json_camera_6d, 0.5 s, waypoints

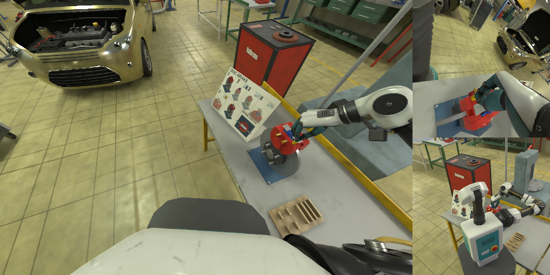R 346 1 514, 0 58 82, -91 -35 24, 0, tips 15 44 124, 23 49 125, 6 50 125, -10 41 57, -22 41 52. Base. Camera 1478, 0 -58 -81
{"arm": {"position": [0.346, 0.001, 0.514], "rotation": [-0.422, 0.738, -0.527, -0.907, -0.346, 0.241], "gripper": 0.000, "thumb": [0.015, 0.044, 0.124], "index": [0.023, 0.049, 0.125], "middle": [0.006, 0.050, 0.125], "ring": [-0.010, 0.041, 0.057], "little": [-0.022, 0.041, 0.052]}, "base": [0.000, 0.000, 0.000]}

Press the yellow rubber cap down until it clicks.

{"arm": {"position": [0.347, -0.012, 0.498], "rotation": [-0.422, 0.737, -0.528, -0.907, -0.343, 0.246], "gripper": 0.000, "thumb": [0.018, 0.065, 0.114], "index": [0.021, 0.040, 0.120], "middle": [0.005, 0.040, 0.119], "ring": [-0.011, 0.043, 0.056], "little": [-0.021, 0.041, 0.051]}, "base": [0.000, 0.000, 0.000]}
